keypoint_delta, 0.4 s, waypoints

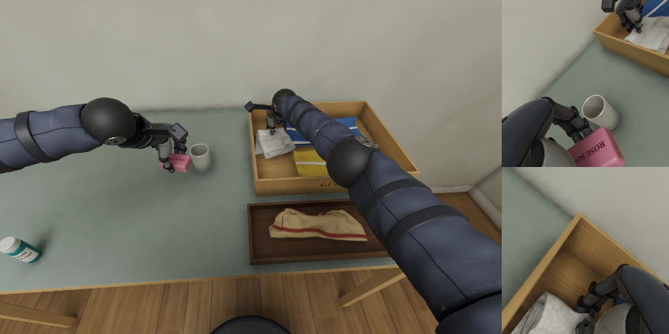R 79 537 659, 0 100 1, -4 -1 100, 2, tips 11 40 123, 23 55 125, 7 59 126, -10 43 56, -22 42 51. L -193 403 380, 0 100 0, -15 0 -99, 40, tips 15 -17 124, 23 -72 125, 6 -72 125, -10 -43 56, -22 -41 51. Base. Head 0 49. Camera 577, 0 75 66, 100 0 0

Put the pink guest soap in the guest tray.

R496496495500501519503498510t506525489i497488495m499485492r500500500l500500500 L500500500502500515498499485t501482497i499509498m500509497r500501500l501500500 B500500500
